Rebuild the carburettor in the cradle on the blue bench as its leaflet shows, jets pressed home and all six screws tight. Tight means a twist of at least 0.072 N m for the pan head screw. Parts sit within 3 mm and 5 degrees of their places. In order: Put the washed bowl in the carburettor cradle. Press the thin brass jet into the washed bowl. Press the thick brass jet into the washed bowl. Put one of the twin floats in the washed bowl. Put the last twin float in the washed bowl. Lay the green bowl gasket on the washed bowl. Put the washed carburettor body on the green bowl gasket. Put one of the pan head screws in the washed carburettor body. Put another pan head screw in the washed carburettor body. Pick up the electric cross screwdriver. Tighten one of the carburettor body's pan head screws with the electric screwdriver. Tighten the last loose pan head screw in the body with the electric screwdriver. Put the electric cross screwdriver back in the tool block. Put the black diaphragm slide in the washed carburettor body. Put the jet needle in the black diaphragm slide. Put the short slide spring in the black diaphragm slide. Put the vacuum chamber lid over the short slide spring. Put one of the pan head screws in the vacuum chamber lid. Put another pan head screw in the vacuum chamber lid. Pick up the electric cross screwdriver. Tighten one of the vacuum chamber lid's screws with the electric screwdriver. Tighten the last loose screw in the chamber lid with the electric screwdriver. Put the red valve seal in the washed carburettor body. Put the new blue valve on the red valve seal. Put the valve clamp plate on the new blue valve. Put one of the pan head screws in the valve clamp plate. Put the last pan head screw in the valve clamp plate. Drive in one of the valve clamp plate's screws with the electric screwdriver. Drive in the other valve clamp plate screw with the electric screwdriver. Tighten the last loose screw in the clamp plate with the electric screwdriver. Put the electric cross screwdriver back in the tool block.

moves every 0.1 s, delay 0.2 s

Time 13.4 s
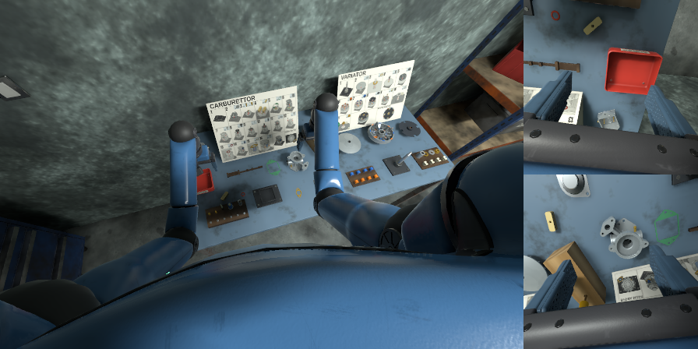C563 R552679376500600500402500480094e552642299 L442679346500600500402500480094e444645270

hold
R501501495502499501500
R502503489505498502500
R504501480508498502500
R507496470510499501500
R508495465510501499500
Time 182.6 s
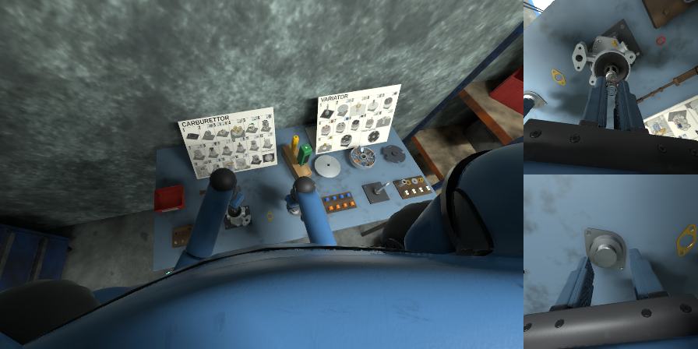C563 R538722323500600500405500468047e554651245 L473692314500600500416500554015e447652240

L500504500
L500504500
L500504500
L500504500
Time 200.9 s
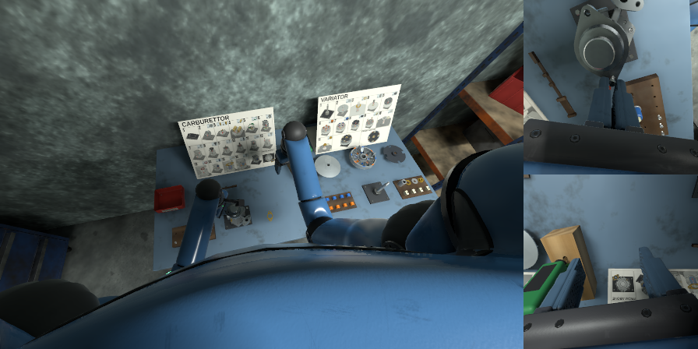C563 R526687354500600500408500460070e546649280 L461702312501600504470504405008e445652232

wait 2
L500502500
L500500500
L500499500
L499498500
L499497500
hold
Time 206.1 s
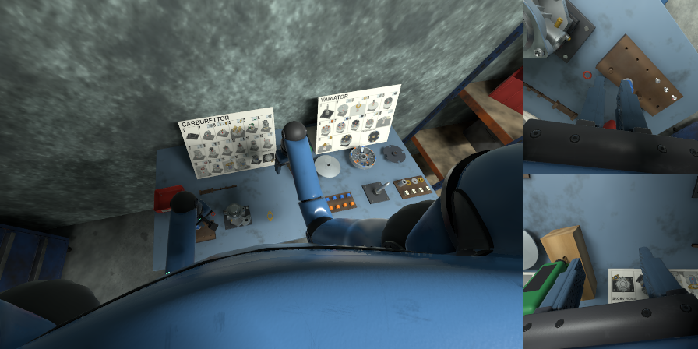C563 R526687354500600500408500460070e546649279 L441705300501600502425502434019e447650219

L479509487499517501500
L478511487499517501500
L478513487500517501500
L481515489500514501500
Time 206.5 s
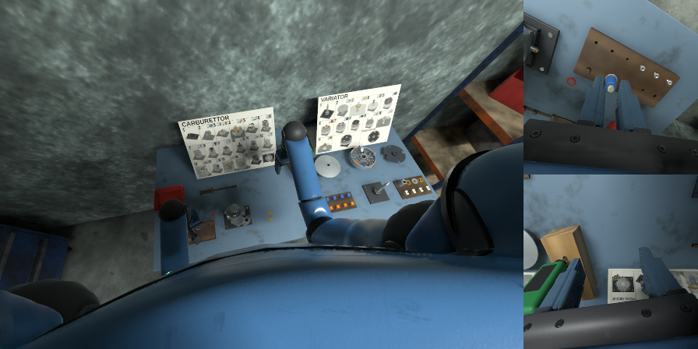C563 R526687354500600500408500460070e546649279 L432709294501600501410501457019e451650216

L484516491499511501500
L489517494499508501500
L494515498500504500500
L498509499
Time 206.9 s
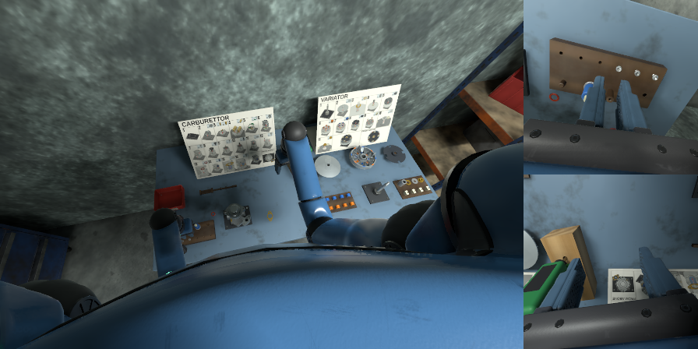C563 R526687354500600500408500460070e546649279 L423716290500600500403500476019e454649216

hold
hold
hold
hold
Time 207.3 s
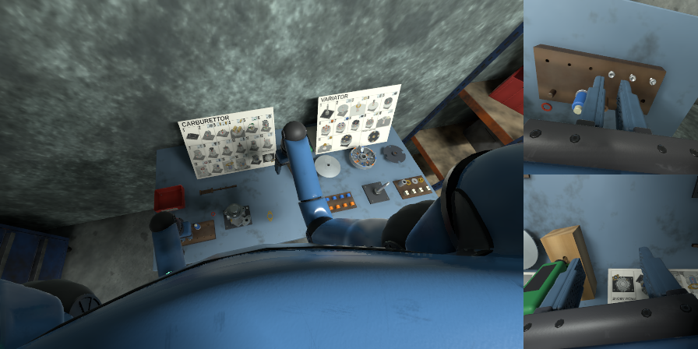C563 R526687354500600500408500460070e546649279 L423720289500600500402500478019e454649217

L500505500
L500510500
L500511500
L500510500
L500508500
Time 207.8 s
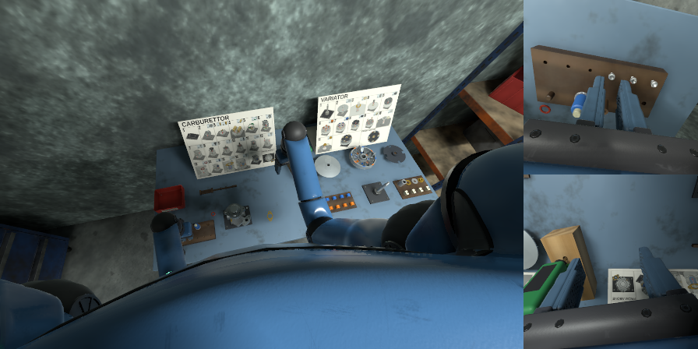C563 R526687354500600500408500460070e546649279 L423722289500600500402500478019e454650217

L500507499
hold
L500501500
L500500500500501501481
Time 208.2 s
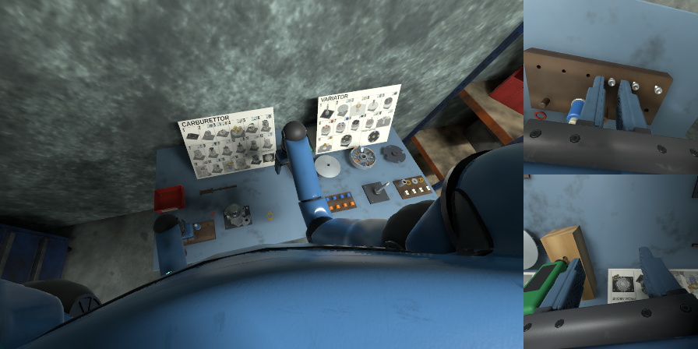C563 R526687354500600500408500460070e546649279 L423726289500600500402500478019e453650218

hold
L500499500500500500500
hold
L500500500
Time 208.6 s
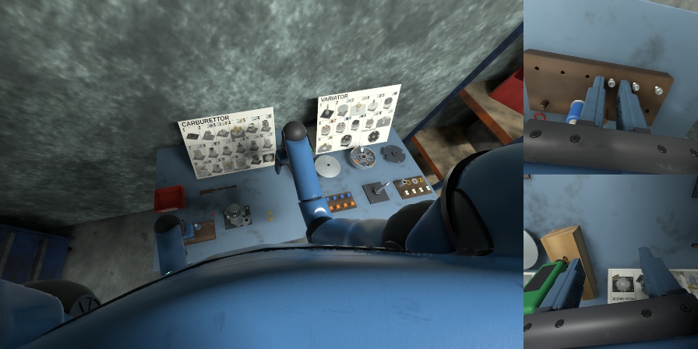C563 R526687354500600500408500460070e546649279 L423726289500600500402500479017e453650218

hold
L500499500
L500496499
L501492499
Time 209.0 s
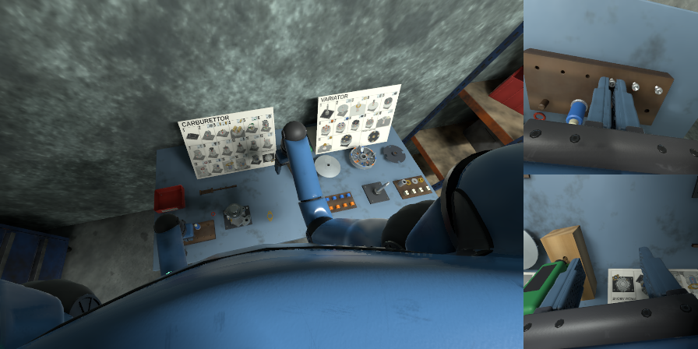C563 R526687354500600500408500460070e546649279 L422726289500600500402500479008e453650218

L501490500
L500490500
L500494500
hold
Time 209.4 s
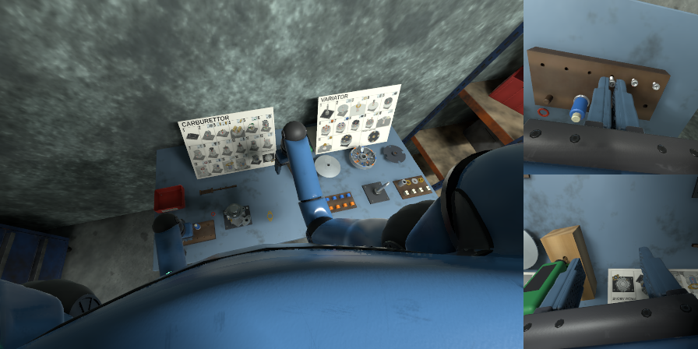C563 R526687354500600500408500460070e546649279 L423723289500600500402500479008e454649217

hold
hold
L507492502500503500500
L515484505500506500500
L521482508500510501500
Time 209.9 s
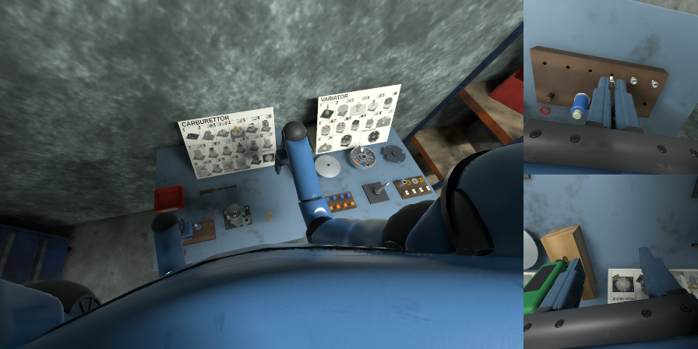C563 R526687354500600500408500460070e546649279 L424720290500600500402500480008e453649216

L526482510500513501500
L529480512500515500500
L530479513500517500500
L531481513500518500500
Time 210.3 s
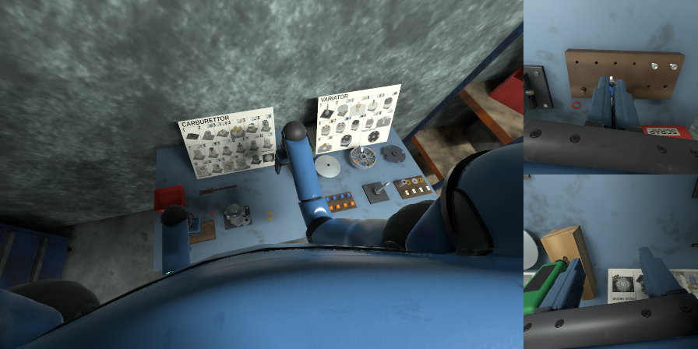C563 R526687354500600500408500460070e545649279 L435712294498600500400498499008e449649215

L530483512500518500500
L529483511499518499500
L528482512499518499500
L529482512499518500500
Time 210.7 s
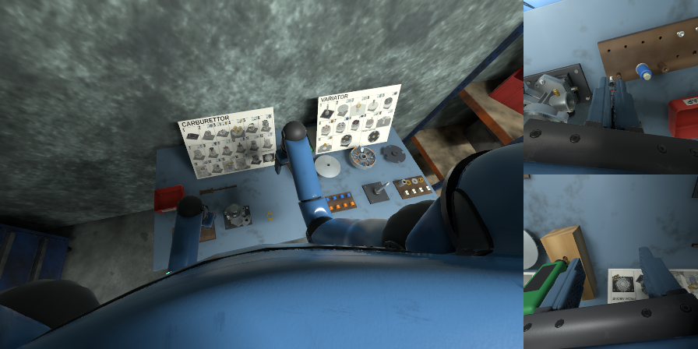C563 R526687354500600500408500460070e546649279 L448704300497600501404497527008e445650220

L531482513500518500500
L533483514500518499500
L536485516499517498500
L539490519499517498500
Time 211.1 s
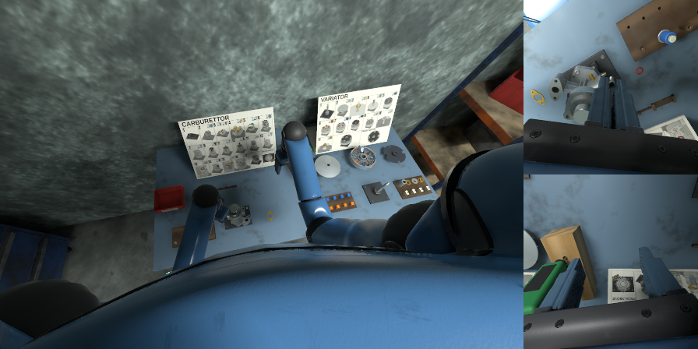C563 R526687354500600500408500460070e546649279 L460697305497600501413497550008e444651226

L539495521499516498500
L533504519499512499500
L525512515500508499500
L514516509501504499500
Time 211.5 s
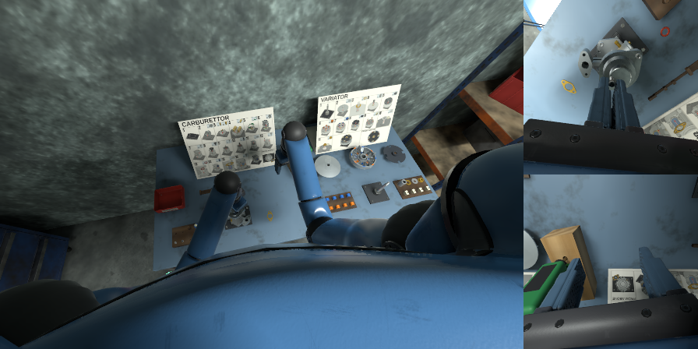C563 R526687354500600500408500460070e546649279 L477693313499600500428500570008e447652239

L505516504501502499500
L500510500
hold
hold
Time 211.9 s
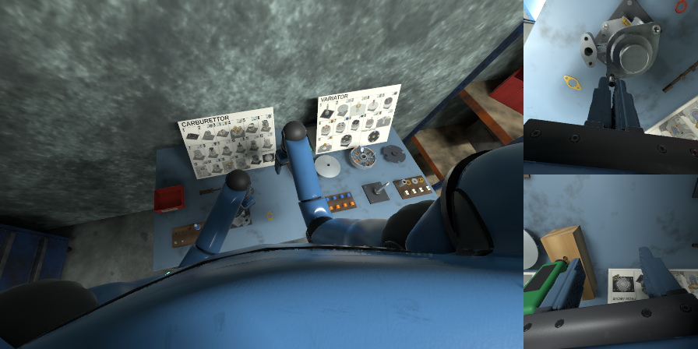C563 R526687354500600500408500460070e546649279 L482700317500600500433500574008e450651244

hold
L501501501499499500500
L501502501
L501502501
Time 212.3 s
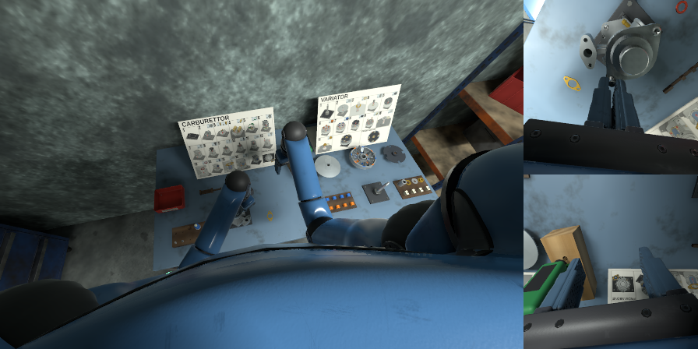C563 R526687354500600500408500460070e546649279 L482700317500600500433500574008e450651244

L501502501
L501502500
L501502500
L500503500
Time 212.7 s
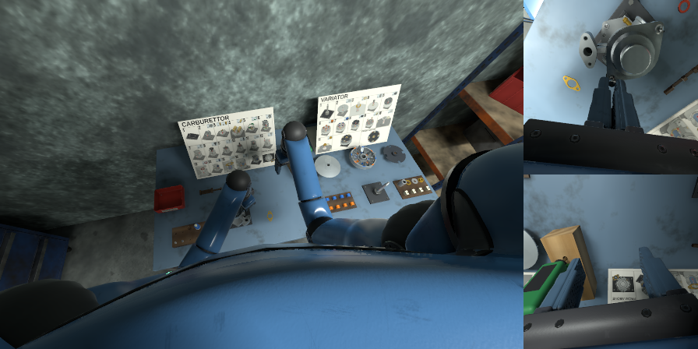C563 R526687354500600500408500460070e546649279 L483702317500600499432501573008e450651245

L500502500
hold
L500503500
hold
hold
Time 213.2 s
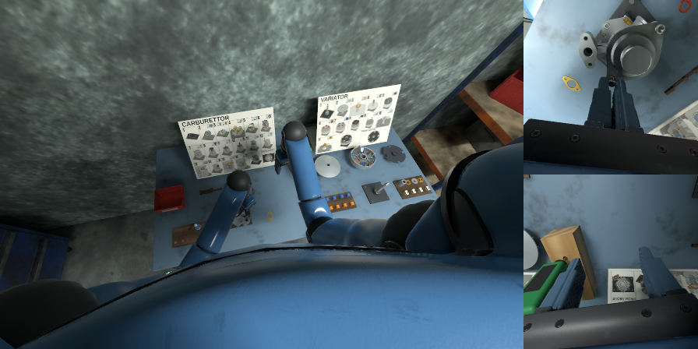C563 R526687354500600500408500460070e546649279 L483702317500600500432500573008e450651245

L500501500
L500499500
L500498500
L500497500
L500497500
hold
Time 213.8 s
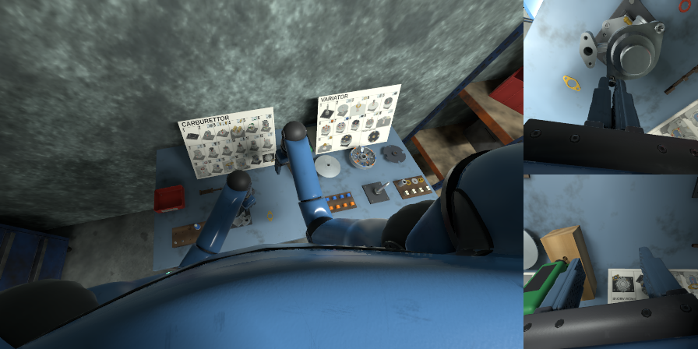C563 R526687354500600500408500460070e546649279 L483701317500600499432501573008e450651245

hold
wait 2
L500501499500501500500
L500502499
L500502499
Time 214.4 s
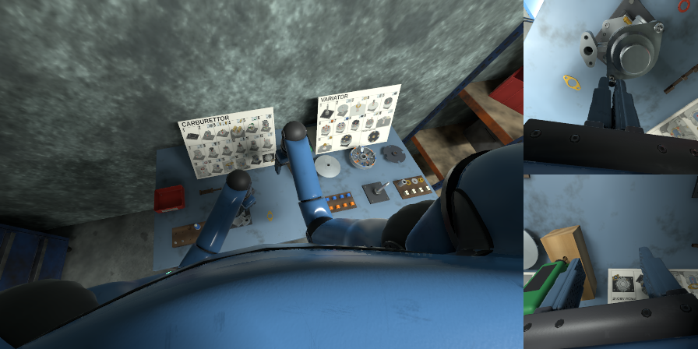C563 R526687354500600500408500460070e546649279 L483701317500600500432501573008e450651245

L499502499
L499502499
hold
L499500499
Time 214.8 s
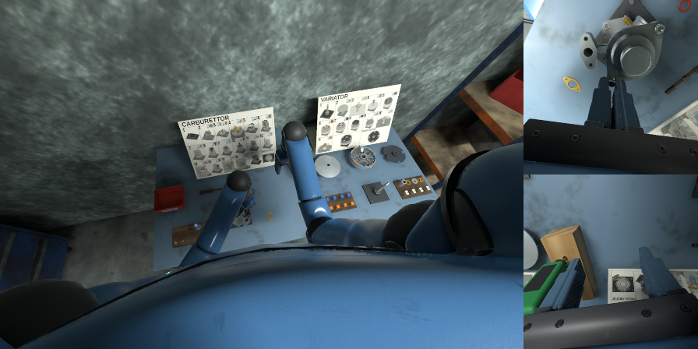C563 R526687354500600500408500460070e546649279 L483702317500600499433501574008e450651245

hold
L500500499
L501500499
L501500500
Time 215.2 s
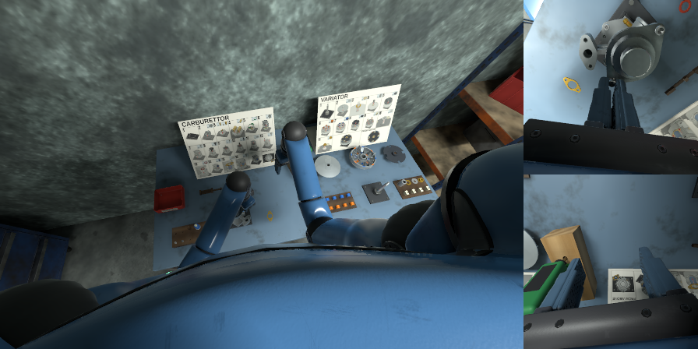C563 R526687354500600500408500460070e545649279 L483702317501600500433501574008e450651244

hold
L500500501
hold
hold
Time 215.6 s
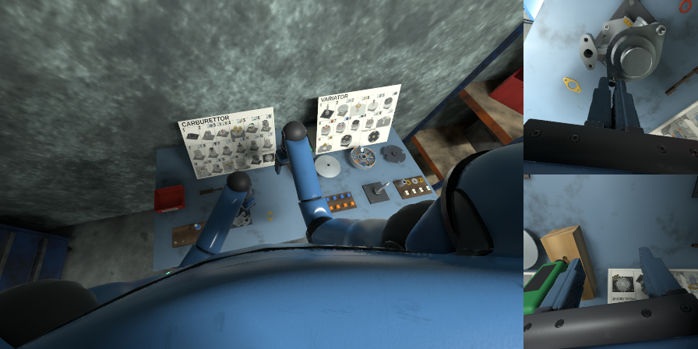C563 R526687354500600500408500460070e546649279 L483702317500600499433501574008e450651245

L500500500
L500501500
hold
hold
hold
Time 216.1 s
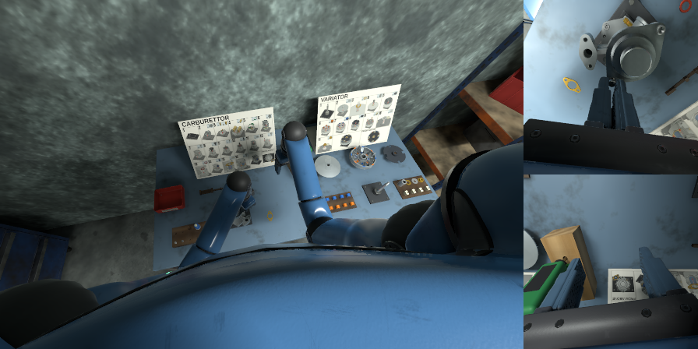C563 R526687354500600500408500460070e546649279 L483703317500600499433501574008e450651245

L500501500
L500503500500500500515
L500502500500500500504
hold
hold
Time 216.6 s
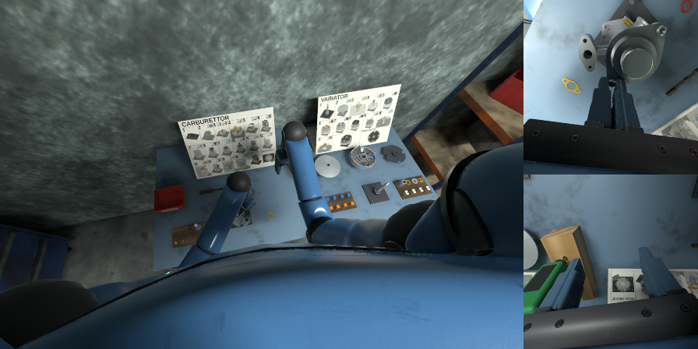C563 R526687354500600500408500460070e546649279 L483704317500600499433501574008e450651245

hold
L500500499
R501499500 L500498499
R508495500502501500500 L499490499
R517491500505503500500 L497482498501499499520
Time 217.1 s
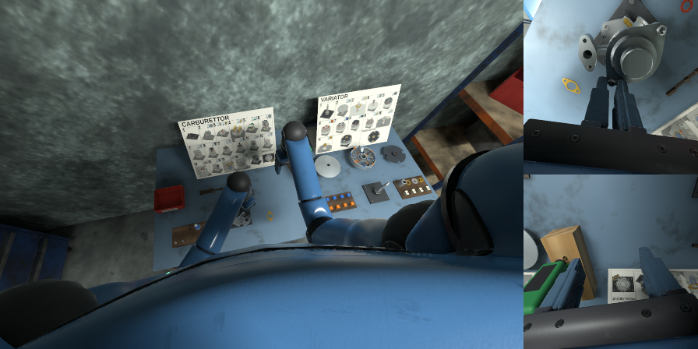C563 R526687354500600500408500460070e546649279 L483704317500600499433501574012e450651245

R527493501509504501500 L488480493501498497500
R533495504512504502500 L477482488501496496500
R534489509513503503500 L466491485502494495500
R532481515514501504500 L459502483503493494500
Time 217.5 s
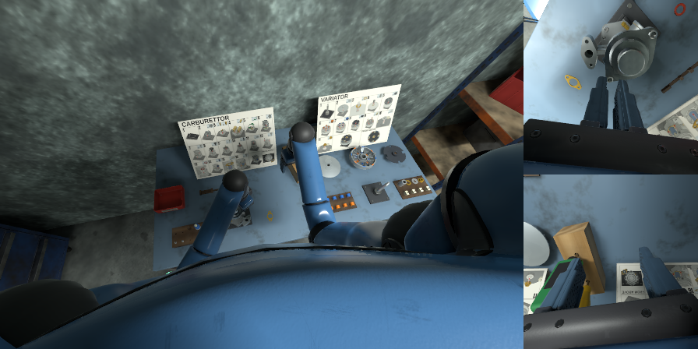C563 R533685354499600508407502463070e548650274 L480697315503600500432502573020e448651242

R526478519511498505500 L456511485503493495500
R519480521507496505500 L456517488502493497500
R512490518504496503500 L457521492502493499500
R507502512502497502500 L458524494503493501500
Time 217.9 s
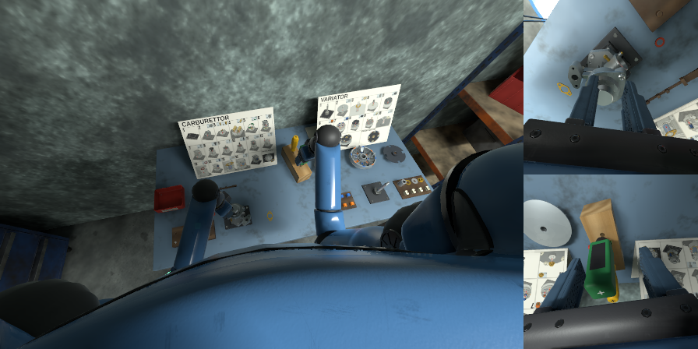C563 R548676362491596527407502464070e552650274 L461698308512599506424505565032e445651226

R503504506 L460525494503494502500
L462525493502495503500
R499499499 L466521493501496503500
L471517494501497502500
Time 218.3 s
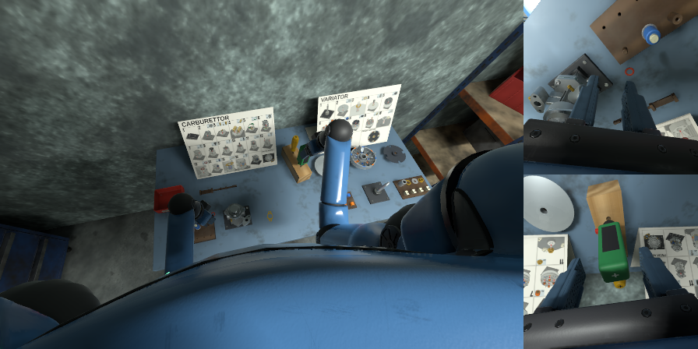C563 R551676366487595530408500461070e552650274 L444707305511599510419504558032e447650219

L476512495501498502500
L482507496
L491503497
hold
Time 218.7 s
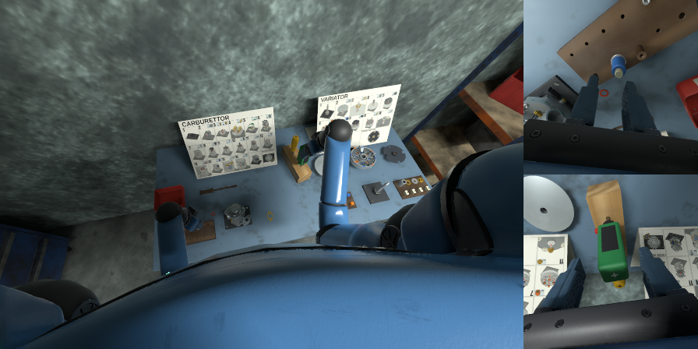C563 R551676366487595530408500461070e553650275 L432715302508599512416501554032e451650219

hold
hold
R499507502500499500500
R498515506500498499500
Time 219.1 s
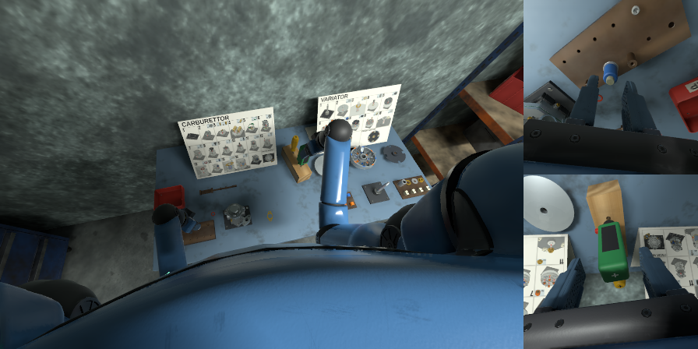C563 R550676366487595530408500461070e552650275 L429715301508599512416500554032e451650219

R497520508
R497521508500499499500
R497522508
R497522507500499500500
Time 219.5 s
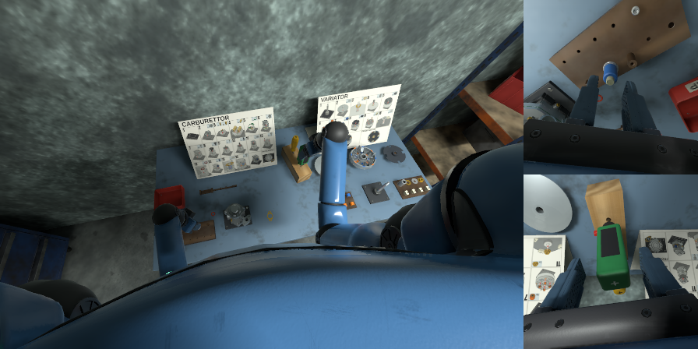C563 R550682368488595529409501459070e552650275 L429715301507599512416500554032e451650219

R496520506
R497517505
R498513504
R498509503
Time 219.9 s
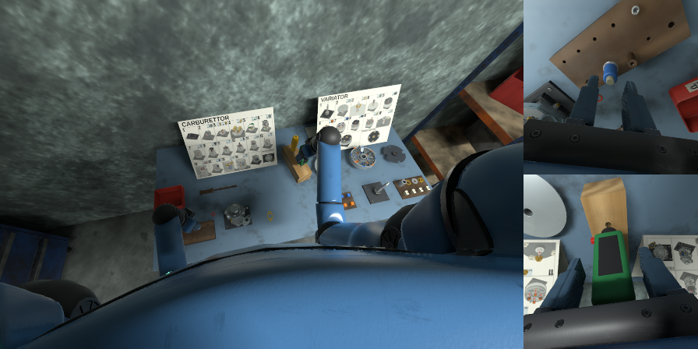C563 R548691372488595529409501458070e552650276 L429715301507599512416500554032e451650219

hold
hold
R501499500500500500462
hold
